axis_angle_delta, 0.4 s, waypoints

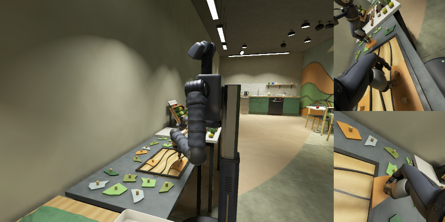R 339 -280 880, 0 -1 -100, 93 -36 0, 2, tips 15 33 125, 17 57 127, 7 44 65, -10 41 58, -21 40 53. L 222 -12 863, 0 -4 -100, -15 99 -4, 18, tips 15 -23 125, 16 -70 125, 7 -43 68, -10 -39 61, -22 -40 55. Base. Camera -122 1166 1354, 35 -93 -14, -94 -35 0

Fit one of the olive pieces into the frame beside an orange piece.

right position: 2.9 11.6 0.0; rotation: 0.00 0.00 1.00 41.8; gripper: 0.0; thumb: 0.1 1.1 -0.3; index: 0.1 -1.1 -0.3; middle: 0.0 0.0 -0.1; ring: 0.0 0.1 -0.1; little: 0.0 0.1 -0.1
left position: 5.7 7.9 1.1; rotation: 0.11 -0.03 -0.99 12.5; gripper: 1.8; thumb: 0.0 0.0 0.0; index: 0.0 -0.1 0.0; middle: 0.0 -0.1 0.6; ring: 0.0 0.0 0.5; little: 0.0 0.0 0.2
base: 0.0 0.0 0.1
